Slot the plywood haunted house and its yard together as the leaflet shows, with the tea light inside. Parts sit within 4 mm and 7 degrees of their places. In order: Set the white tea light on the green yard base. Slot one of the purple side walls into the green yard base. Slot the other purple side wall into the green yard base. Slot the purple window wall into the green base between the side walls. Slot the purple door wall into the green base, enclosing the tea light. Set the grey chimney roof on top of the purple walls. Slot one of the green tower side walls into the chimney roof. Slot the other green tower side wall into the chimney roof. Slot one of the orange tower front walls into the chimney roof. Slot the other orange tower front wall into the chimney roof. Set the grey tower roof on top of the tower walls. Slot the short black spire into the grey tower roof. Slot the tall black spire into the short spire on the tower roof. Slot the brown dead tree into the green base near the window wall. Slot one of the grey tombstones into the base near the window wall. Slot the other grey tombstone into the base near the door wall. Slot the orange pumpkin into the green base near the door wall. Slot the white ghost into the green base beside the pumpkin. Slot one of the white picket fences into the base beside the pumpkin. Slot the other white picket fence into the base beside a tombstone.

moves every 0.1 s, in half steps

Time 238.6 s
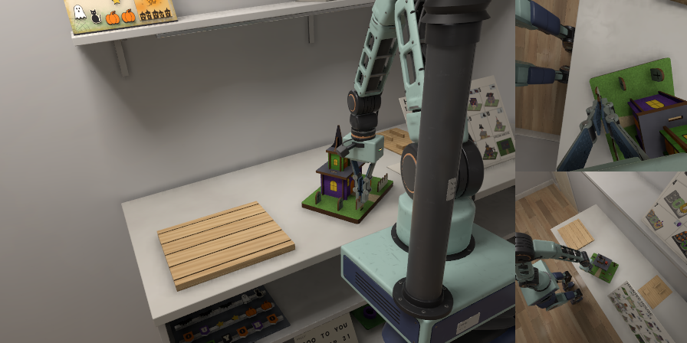C526 R561646495501600500422501562003e569503447

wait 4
R500502500
R500504500500498500500
R500506500
R500508500
R502510501
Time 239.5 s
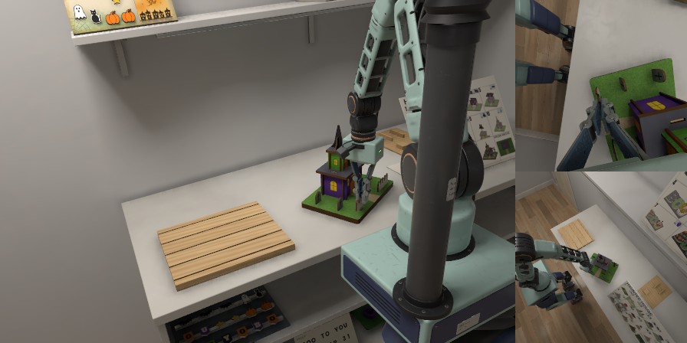C526 R561648495501600500421501561003e569504448

R500512500
R500512500
R500512500
R500510500
R500510500
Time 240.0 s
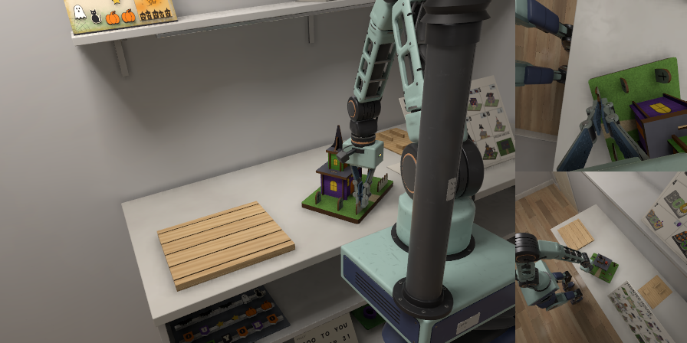C526 R561651495501600500421501562003e569505451

hold
hold
R500500500
hold
hold
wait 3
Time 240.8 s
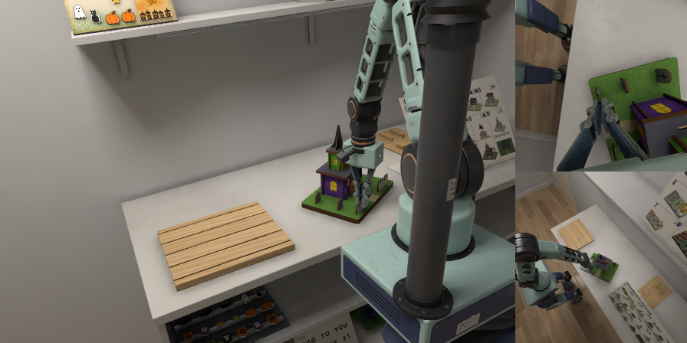C526 R561651495501600500421501561003e569505451

R500502500500500500514
R500502500500500500506
R500500500
hold
R500490500
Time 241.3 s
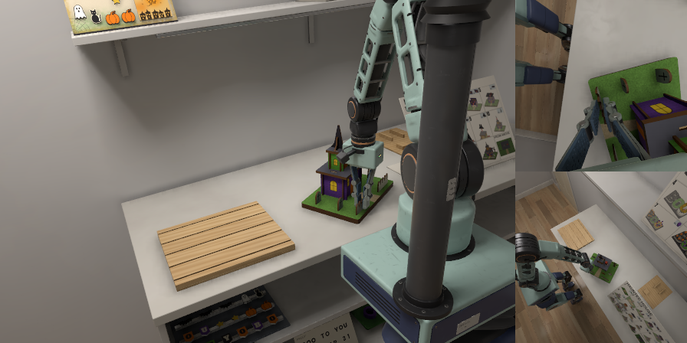C526 R561651495501600500421501561012e569505451

R500474500
R498452499
R497430497
R484422494500500500540
R462432483498500499540
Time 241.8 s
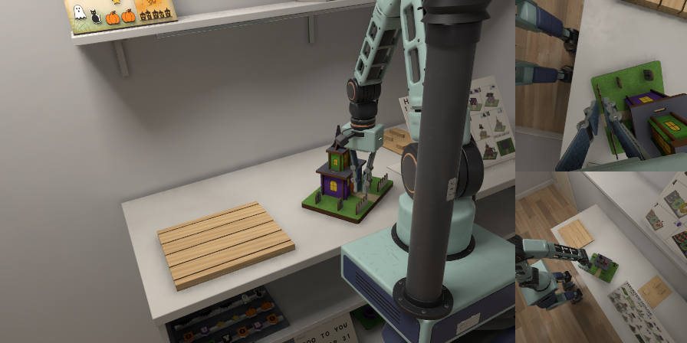C526 R559636494501600501421500562012e570499439

R441450471498500499540
R426468463500500500540
R419482460499500502500
R414488459
R419490460
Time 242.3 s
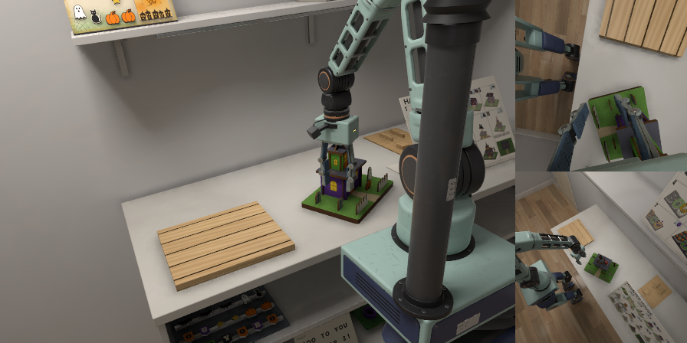C526 R539627485502600501421501562060e566496428

R423492461
R439494469
R460496479
R479498490
R493500496
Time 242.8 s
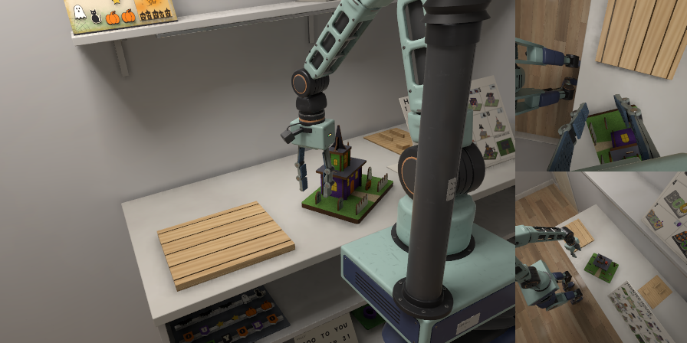C526 R525626478501600500421501562060e563496426

hold
hold
hold
hold
hold
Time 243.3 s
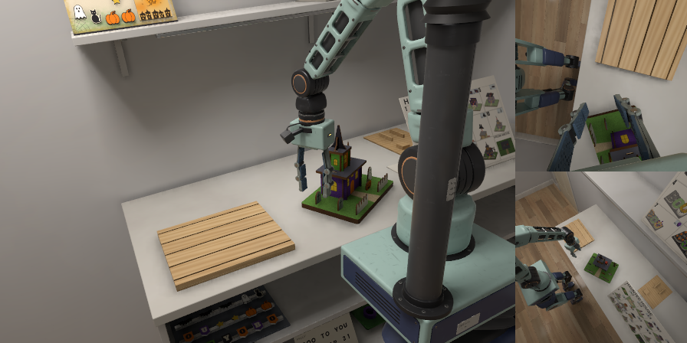C526 R525626477501600500421501562060e563496426

hold
hold
hold
hold
hold
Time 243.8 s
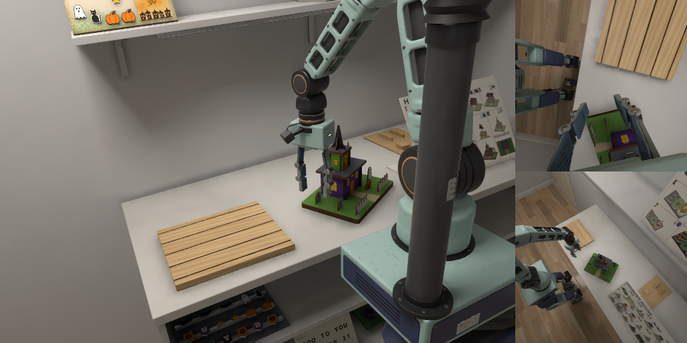C526 R525626478501600500421501562060e563496426

done
